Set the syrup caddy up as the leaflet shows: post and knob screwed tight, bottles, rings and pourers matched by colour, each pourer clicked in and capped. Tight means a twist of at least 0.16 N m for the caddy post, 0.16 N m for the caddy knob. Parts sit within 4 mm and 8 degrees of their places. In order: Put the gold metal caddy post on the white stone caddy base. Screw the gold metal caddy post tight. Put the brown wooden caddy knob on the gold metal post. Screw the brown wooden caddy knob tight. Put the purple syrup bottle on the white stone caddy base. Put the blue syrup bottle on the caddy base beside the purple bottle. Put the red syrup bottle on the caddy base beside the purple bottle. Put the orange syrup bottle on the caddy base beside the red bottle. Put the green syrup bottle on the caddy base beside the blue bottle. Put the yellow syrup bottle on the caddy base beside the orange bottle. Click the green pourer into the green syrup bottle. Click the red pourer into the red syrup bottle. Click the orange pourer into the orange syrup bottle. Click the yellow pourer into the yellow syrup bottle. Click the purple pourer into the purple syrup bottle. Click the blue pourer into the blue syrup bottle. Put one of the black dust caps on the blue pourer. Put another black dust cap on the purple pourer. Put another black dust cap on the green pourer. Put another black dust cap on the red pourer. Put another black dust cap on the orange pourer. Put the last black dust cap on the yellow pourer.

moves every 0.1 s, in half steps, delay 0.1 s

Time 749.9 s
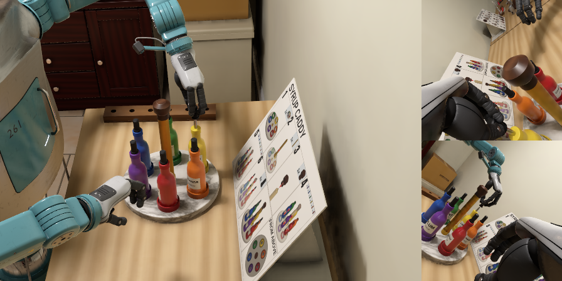C539 R453705449524591533555459573030t515524624i524569625m506569625e373662372 L483700525507600497452506587003t515462624i523447625m507441625e443649615

L498502499497500497500
L500502500497500497500
L500502500497500497500
L500502500497500497500
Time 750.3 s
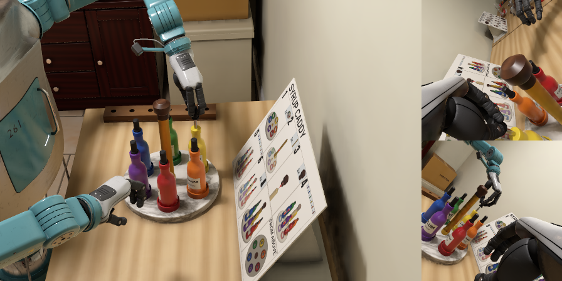C539 R453705449524591533555459573030t515524624i524569625m506569625e373662372 L483701525509599495452509587003t515462624i523447625m507441625e442649616

L500504500
L499506502
L500508500
L500508500
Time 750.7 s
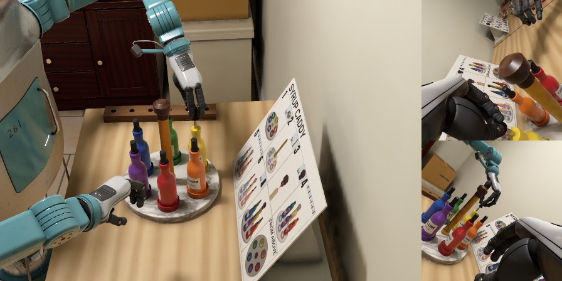C539 R453705449524591533555459573030t515524624i524569625m506569625e373662372 L483701525511599494452511587003t515462624i523447625m507441625e441650616

L500508500
L500508500
L500510500
L500512500
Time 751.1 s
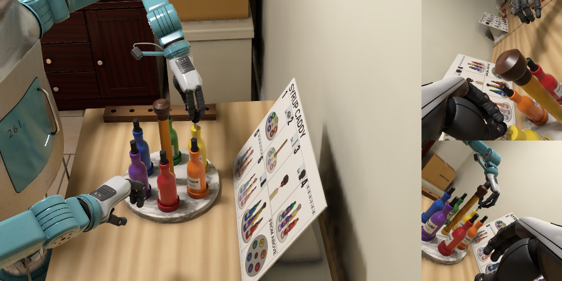C539 R453705449524591533555459573030t515524624i524569625m506569625e373662372 L483703525511599494452511587003t515462624i523447625m507441625e442651616

L500514500
L500514500
L500512500t498491497i500501500m499509496
L500512500
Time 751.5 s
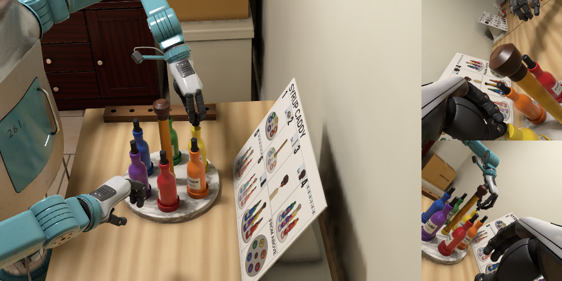C539 R453705449524591533555459573030t515524624i524569625m506569625e373662372 L483706525511599494452511587003t515462624i523447625m507441625e442652616

L500514500
L500514500
L502510501
L502508501
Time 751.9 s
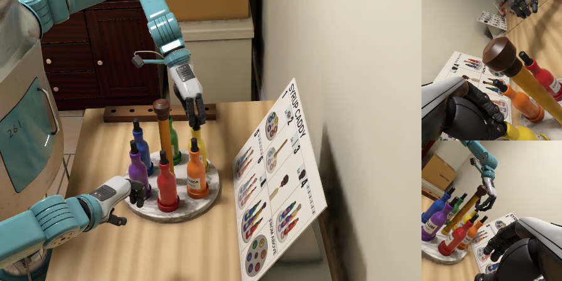C539 R453705449524591533555459573030t515524624i524569625m506569625e373662372 L483709525511599494452511587003t515462624i524447625m506441625e442653616

hold
hold
L500502500
L499500502t499493498m500507497
Lt500498499i500501500m500502499
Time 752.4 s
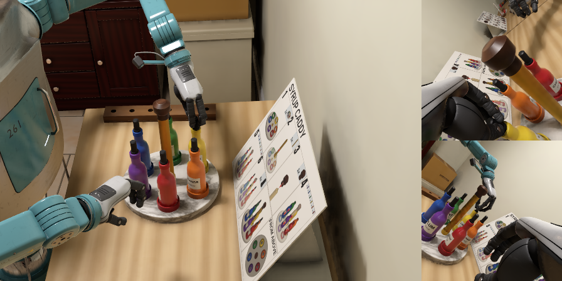C539 R453705449524591533555459573030t515524624i524569625m506569625e373662372 L483709525511599494452511587003t515462624i524447625m506441625e442653616

Lt500501500i500499500m500499500
Lt500501500i500498500m500499500
Lt500502500i500497500m500498500
Lt500503500i500497500m500498500
